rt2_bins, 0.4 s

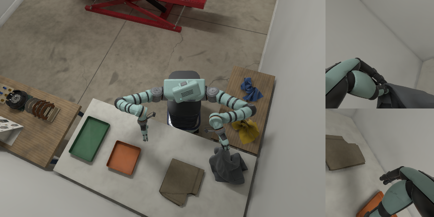R 483 -257 333, 0 0 -100, 100 0 0, 81, tips 13 -10 103, 18 89 104, 3 89 105. L 581 260 353, 49 22 -84, -75 -39 -54, 0, tips 14 -34 105, 17 -45 105, 3 -38 106. Base. Camera 770 -8 1580, -35 -11 -93, -5 99 -10

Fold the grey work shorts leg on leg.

0 128 128 128 128 128 128 0 128 128 128 128 128 128 128 128 128 128 116 165 137 110 113 255 128 128 128 128 128 128 128 128 128 128 128 128
